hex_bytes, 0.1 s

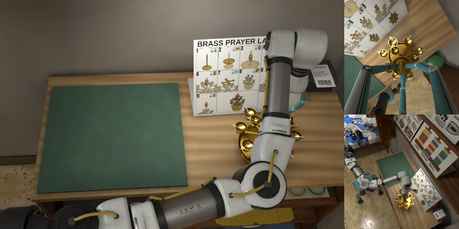R 350 928 631, 0 100 0, 41 0 -91, 23, tips 0 -18 198, 15 8 198, -13 13 198. Base. Camera 1183, 2 83 55, 100 -3 0

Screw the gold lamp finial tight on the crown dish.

7FC7FC7FE800800800D888008008008217ED8128008008007FE804801
